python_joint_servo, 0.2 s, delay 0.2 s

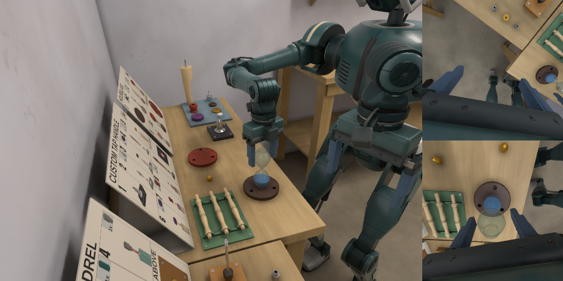R joints 79 27 -77 97 -100 97 -17, 462 -75 940, 2 3 -100, -100 7 -2, 68. L joints 105 41 -89 82 -80 102 -138, 519 237 1080, 1 0 -100, 0 -100 0, 110. Torso joints 380. Base. Camera 946 418 1423, -46 -72 -52, -82 57 -7
right.servo_j([1.377, 0.464, -1.346, 1.696, -1.738, 1.693, -0.300])
right.gripper.move(0.068)
left.servo_j([1.837, 0.719, -1.553, 1.433, -1.401, 1.783, -2.408])
left.gripper.move(0.110)
torso.move(0.380)
base.move(0.000, 0.000, 0.000)

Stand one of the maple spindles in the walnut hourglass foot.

right.servo_j([1.197, 0.802, -1.182, 1.836, -1.687, 1.363, -0.446])
left.servo_j([1.837, 0.719, -1.554, 1.432, -1.401, 1.783, -2.409])
